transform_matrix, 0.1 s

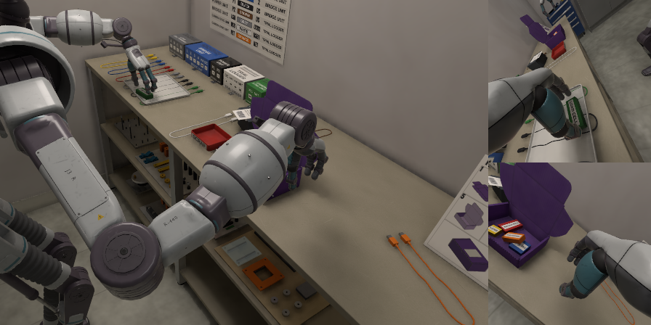R 635 -550 1031, 1 0 -100, 98 21 1, 60, tips 22 18 153, 29 98 155, 6 98 155. L 614 450 902, 9 -2 -100, -18 98 -4, 81, tips 21 -8 154, 30 -109 155, 5 -109 155. Base. Camera -47 -1167 1697, 50 65 -57, 81 -58 6
right matrix: -0.205 0.979 0.005 0.635 0.979 0.205 0.003 -0.550 0.002 0.006 -1.000 1.031; gripper: 0.060; thumb: 0.022 0.018 0.153; index: 0.029 0.098 0.155; middle: 0.006 0.098 0.155
left matrix: -0.978 -0.184 0.094 0.614 -0.187 0.982 -0.022 0.450 -0.089 -0.039 -0.995 0.902; gripper: 0.081; thumb: 0.021 -0.008 0.154; index: 0.030 -0.109 0.155; middle: 0.005 -0.109 0.155
base: 0.000 0.000 0.000

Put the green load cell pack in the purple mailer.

right matrix: -0.205 0.979 0.006 0.635 0.979 0.205 0.004 -0.550 0.003 0.007 -1.000 1.031; thumb: 0.021 0.018 0.153; index: 0.029 0.097 0.155
left matrix: -0.984 -0.177 0.033 0.614 -0.178 0.984 -0.008 0.450 -0.031 -0.014 -0.999 0.885; gripper: 0.099; thumb: 0.021 0.002 0.154; index: 0.030 -0.118 0.155; middle: 0.005 -0.118 0.155
